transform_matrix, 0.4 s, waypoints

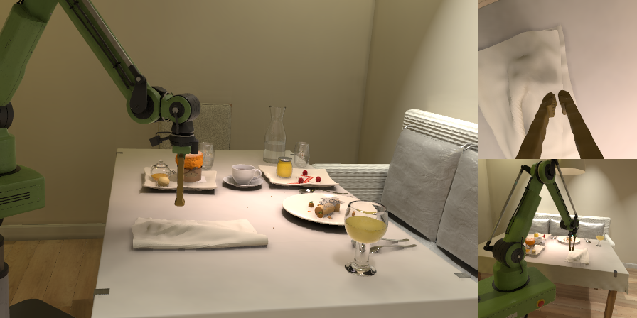R 234 -629 76, 0 1 -100, 79 61 1, 4. Camera -790 -1472 499, 82 53 -22, 55 -83 6
matrix: -0.607 0.795 0.001 0.234 0.795 0.607 0.010 -0.629 0.007 0.006 -1.000 0.076; gripper: 0.004

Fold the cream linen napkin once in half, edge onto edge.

matrix: -0.512 0.859 0.000 0.299 0.859 0.512 0.007 -0.771 0.006 0.003 -1.000 0.058; gripper: 0.007
